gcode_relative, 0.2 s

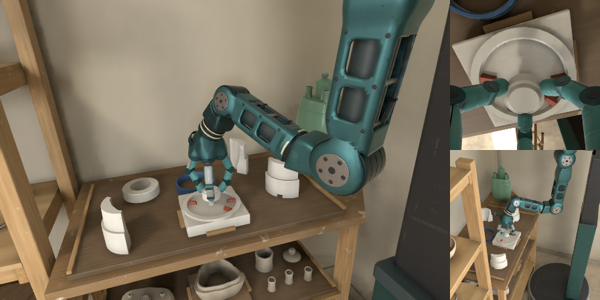R 391 158 82, 0 0 -100, -74 -67 0, 40, tips 0 -30 151, 24 14 151, -23 13 150. Base. Camera -229 316 449, 88 -28 -38, -33 -94 -5

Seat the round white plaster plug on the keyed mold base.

G91 G1 X0.4 Y1.3 Z-6.9 A0.0 B0.0 C0.0 S25.2
